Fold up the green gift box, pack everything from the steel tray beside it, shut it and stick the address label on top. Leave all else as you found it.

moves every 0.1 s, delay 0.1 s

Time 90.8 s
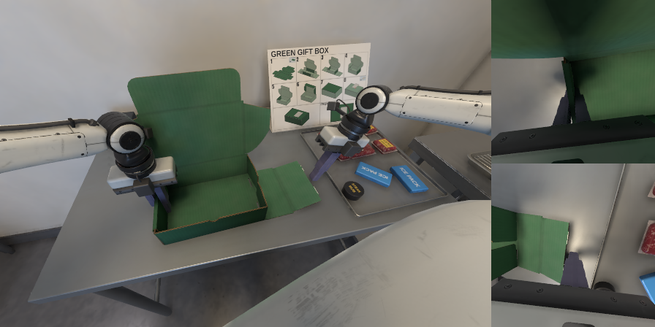C547 R553623344469595493592532524000e620541294 L442624318498600501597501525009e404528260 E473547

R484494496496500516500
R483490497496500517500
R478488495496500517500
R476489494496500514500
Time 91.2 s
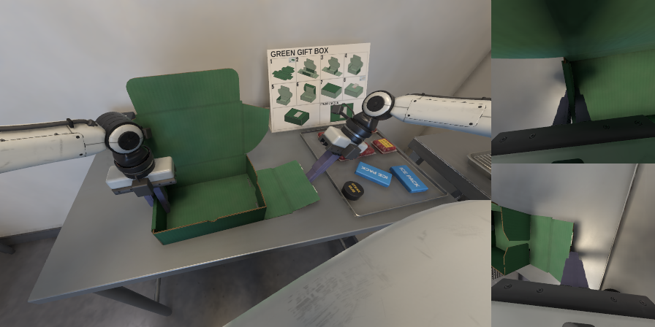C547 R547620342448585489582553521000e621540292 L442624318498600501597501525009e403528260 E473547

R480491495497500510500
R480487495498500507500
R479483495499500505530
R477478495
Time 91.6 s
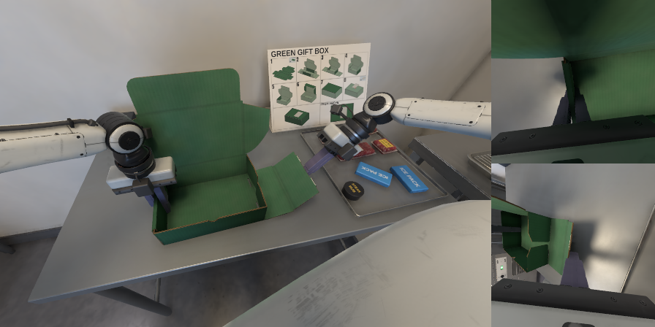C547 R538615340437576486574564519000e621540293 L442624318498600501597501525009e403528260 E473547

R477475494500500499540
R479479494501500496540
R482485495501500494540
R482490495501500494540
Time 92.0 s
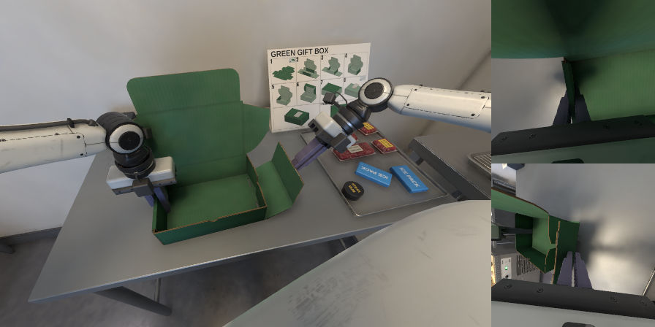C547 R529605338439578487576562520027e620540295 L442624318498600501597501525009e403528260 E473547

R478494494502500494520 L501503500499500502515
R471496492501500495500e486499520 L501503500500500501500
R465499491500499496500e482498524 L502502500500500499500
R468504493501499496500
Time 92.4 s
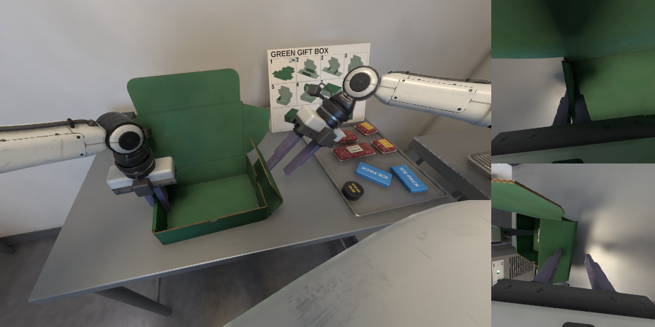C547 R520602335445583488580556520058e616541300 L442624318499600501597501525009e403528260 E473547

R475508495501500495500
R479509495502500493500
R483510496502500492500 L499500501500500500500
R490508498501500494500
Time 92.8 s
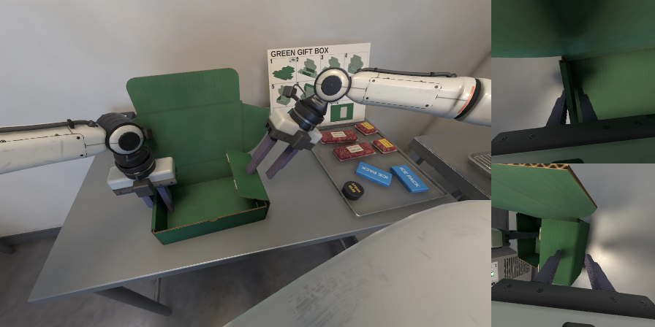C547 R507603332452587490584549522058e606540311 L443624318499600501597500525024e403529260 E473547

L500500500
hold
hold
hold
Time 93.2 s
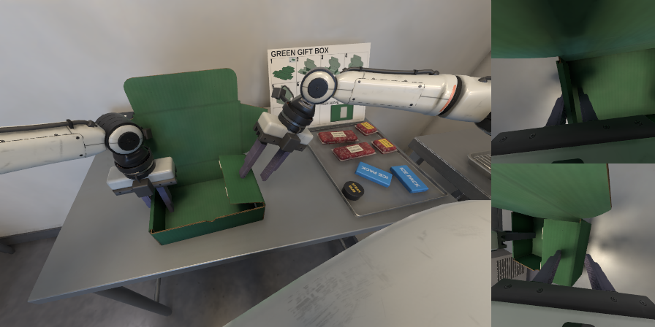C547 R505604332454588490586547522058e604540312 L442624317500600501597500525024e403529260 E473547

hold
L501500500
L501499499
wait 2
L501500500
hold
R500507500501500496500 L501496500
